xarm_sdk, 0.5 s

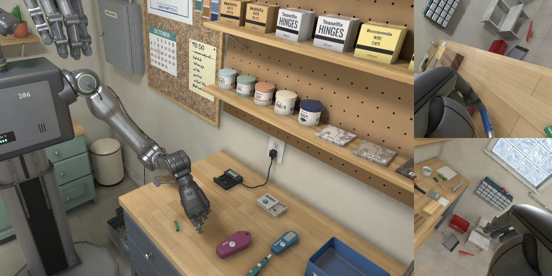R 677 54 782, 0 0 -100, 100 0 0, 114, tips 18 -13 147, 25 124 148, 5 125 149, -15 125 145, -33 123 122. L 641 403 60, 9 27 -96, -94 35 1, 28, tips 18 -24 148, 18 -88 149, 7 -54 75, -12 -51 67, -26 -49 61. Camera 1284 -136 929, -64 57 -51, 65 76 3
right.set_servo_cartesian([676.9, 53.8, 782.4, -179.9, 0.2, 90.0])
right.set_gripper_position(850)
right.move_thumb(17.8, -12.6, 147.0)
right.move_index(25.1, 124.1, 148.4)
right.move_middle(4.7, 124.6, 149.1)
right.move_ring(-14.9, 125.1, 144.7)
right.move_little(-33.4, 122.9, 122.4)
left.set_servo_cartesian([641.4, 402.5, 59.9, 179.5, 16.7, -110.7])
left.set_gripper_position(211)
left.move_thumb(18.1, -24.5, 147.9)
left.move_index(17.8, -87.7, 149.2)
left.move_middle(7.3, -53.6, 74.5)
left.move_ring(-11.8, -50.7, 67.1)
left.move_little(-25.9, -49.5, 60.6)

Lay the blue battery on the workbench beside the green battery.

right.set_servo_cartesian([676.4, 54.1, 782.5, -179.9, 0.1, 90.0])
left.set_servo_cartesian([658.7, 364.1, 17.7, 179.9, 16.0, -111.6])
left.set_gripper_position(100)
left.move_thumb(19.0, -37.9, 145.7)
left.move_index(19.2, -74.7, 147.0)
left.move_middle(7.4, -52.8, 75.2)
left.move_ring(-12.0, -51.0, 66.9)
left.move_little(-25.4, -49.5, 60.5)
